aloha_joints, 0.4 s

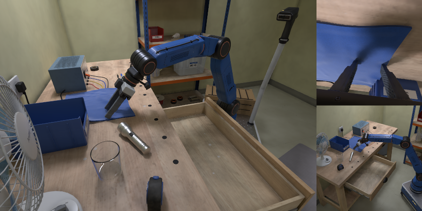R joints 36 25 68 -18 49 29, 992 -677 900, 35 -55 -76, 85 53 0, 60. Camera 1539 -273 1324, -81 -25 -53, -28 96 -1
[0.629, 0.441, 1.194, -0.319, 0.863, 0.506, 0.47]

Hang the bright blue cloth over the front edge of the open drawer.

[0.630, 0.445, 1.190, -0.314, 0.871, 0.502, 0.37]
